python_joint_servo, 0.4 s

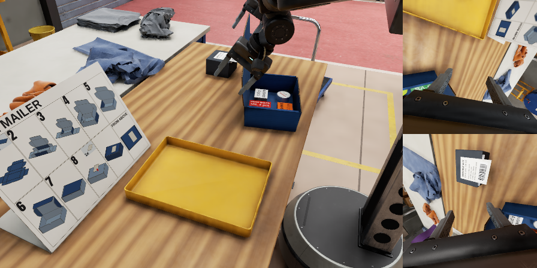R joints 86 25 -100 104 -58 -32 51, 596 -99 217, 49 21 -84, -80 -28 -54, 74. L joints 93 53 -114 128 -60 -42 71, 504 325 216, 54 1 -84, 84 7 54, 78. Torso joints 875. Base. Camera 257 1105 635, 32 -73 -60, -92 -40 0
right.servo_j([1.503, 0.430, -1.748, 1.807, -1.017, -0.558, 0.897])
right.gripper.move(0.074)
left.servo_j([1.629, 0.932, -1.987, 2.231, -1.045, -0.736, 1.234])
left.gripper.move(0.078)
torso.move(0.875)
base.move(0.000, 0.000, 0.000)

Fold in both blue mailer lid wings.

right.servo_j([1.501, 0.435, -1.748, 1.812, -1.013, -0.565, 0.895])
left.servo_j([1.629, 0.931, -1.988, 2.234, -1.047, -0.739, 1.237])
